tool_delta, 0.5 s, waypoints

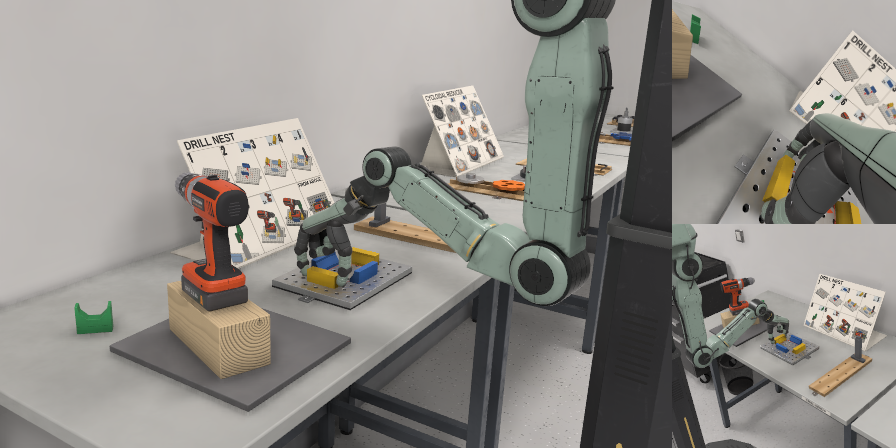R -17 500 1277, -1 100 0, -83 -1 56, 45, tips 19 12 149, 19 99 150, 8 54 75, -13 52 67. Base. Camera 527, 1 30 95, 100 -2 0

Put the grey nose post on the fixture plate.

R497500479500500501512t500492500i500509500m500499512r500497511 B500500500
